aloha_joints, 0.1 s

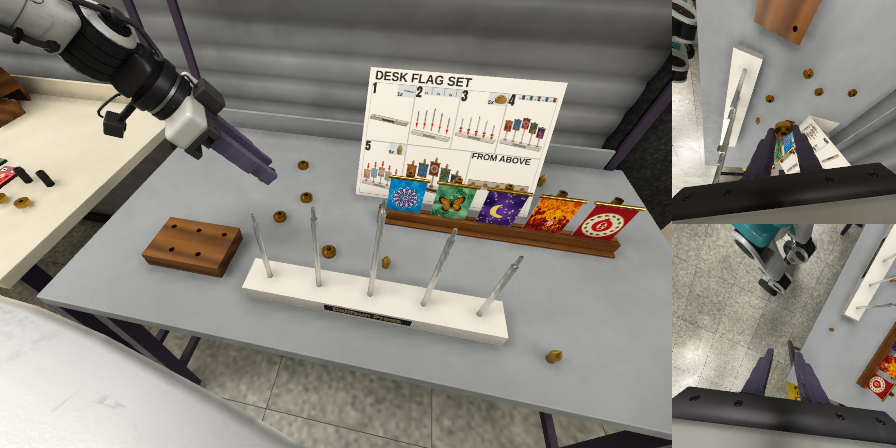R joints 135 81 -99 122 -64 115 -73, 300 -361 338, 0 1 -100, 87 50 0, 38. L joints -18 142 -13 113 8 27 98, 477 322 227, 41 -40 -82, 71 71 1, 31. Torso joints 350. Base. Head 25 48. Camera 142 33 557, 61 28 -74, 42 -91 0
[-0.321, 2.472, -0.226, 1.969, 0.139, 0.466, 1.704, 0.24, 2.351, 1.407, -1.733, 2.122, -1.113, 2.006, -1.279, 0.30, 0.350, 0.000, 0.000, 0.000, 0.436, 0.836]

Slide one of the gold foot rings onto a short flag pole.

[-0.167, 2.485, -0.275, 2.106, 0.036, 0.433, 1.848, 0.01, 2.351, 1.407, -1.733, 2.123, -1.114, 2.006, -1.279, 0.30, 0.350, 0.000, 0.000, 0.000, 0.433, 0.835]
